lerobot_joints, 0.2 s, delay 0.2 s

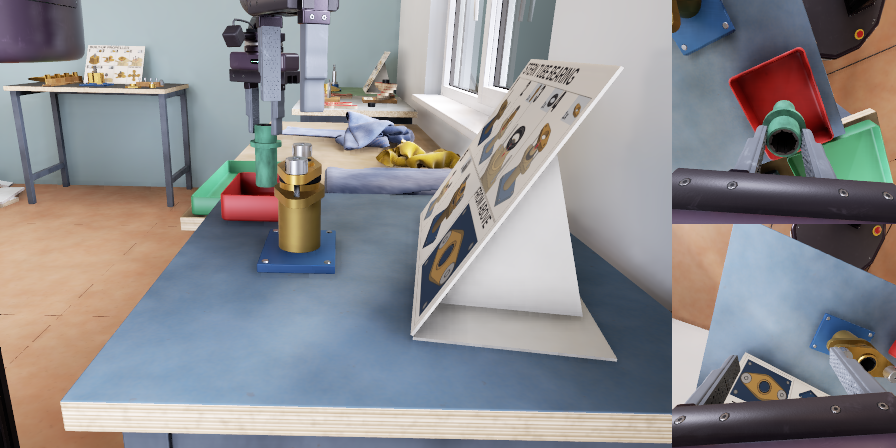R joints 129 38 -122 115 -72 25 138, 437 -163 231, 0 0 -100, -42 91 0, 100. L joints 122 55 -128 130 -70 7 -139, 368 221 145, 0 0 -100, -87 49 0, 37. Torso joints 752. Base. Camera 474 -697 273, 2 95 -31, 100 -1 2
{"right_j1.pos": 129.5, "right_j2.pos": 37.8, "right_j3.pos": -121.8, "right_j4.pos": 115.0, "right_j5.pos": -71.9, "right_j6.pos": 25.0, "right_j7.pos": 137.6, "right_grip.pos": 91, "left_j1.pos": 122.4, "left_j2.pos": 54.6, "left_j3.pos": -127.9, "left_j4.pos": 129.8, "left_j5.pos": -70.2, "left_j6.pos": 7.3, "left_j7.pos": -139.2, "left_grip.pos": 34, "t1.pos": 751.5, "forward.pos": 0.0, "left.pos": 0.0, "turn_left.pos": 0.0}

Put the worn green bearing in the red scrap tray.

{"right_j1.pos": 129.6, "right_j2.pos": 37.8, "right_j3.pos": -121.8, "right_j4.pos": 115.1, "right_j5.pos": -71.9, "right_j6.pos": 25.0, "right_j7.pos": 137.6, "right_grip.pos": 91, "left_j1.pos": 116.8, "left_j2.pos": 53.9, "left_j3.pos": -128.9, "left_j4.pos": 128.0, "left_j5.pos": -67.4, "left_j6.pos": 2.2, "left_j7.pos": -140.3, "left_grip.pos": 24, "t1.pos": 751.0, "forward.pos": 0.0, "left.pos": 0.0, "turn_left.pos": 0.0}
